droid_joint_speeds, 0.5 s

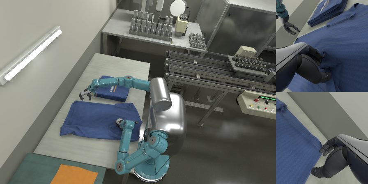R joints 91 18 -75 47 63 -56 20, 745 -174 77, 0 0 -100, 98 18 0, 50, tips 15 15 124, 21 79 125, 4 79 125. L joints 50 25 -63 137 26 -94 42, 371 19 36, 0 0 -100, -77 64 0, 33, tips 15 -23 124, 21 -71 126, 4 -71 126. Torso joints 223. Base. Camera 267 682 1219, 1 -69 -73, -98 -15 13

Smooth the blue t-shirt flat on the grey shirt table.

[0.00, 0.00, 0.00, 0.00, 0.00, 0.00, 0.00, 0.48, 0.000, 0.000, 0.000, 0.000, 0.000, 0.000, 0.000, 0.000, 0.000, 0.00, 0.00, 0.00, 0.00, 0.00, 0.00, 0.00, 0.85, 0.000, -0.013, 0.000, 0.000, 0.018, 0.000, 0.000, 0.019, 0.000, 0.000, 0.000, 0.000, 0.000]
